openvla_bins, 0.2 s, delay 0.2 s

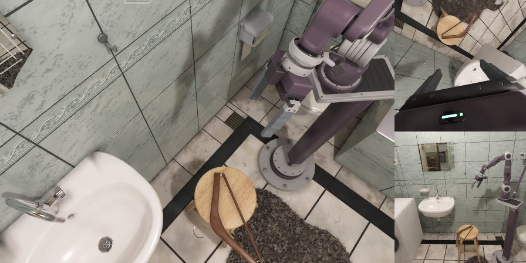R 157 -46 621, -30 60 74, 11 79 -60, 110. Camera 1658, -3 -41 -91

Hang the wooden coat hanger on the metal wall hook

120 154 153 115 143 147 255
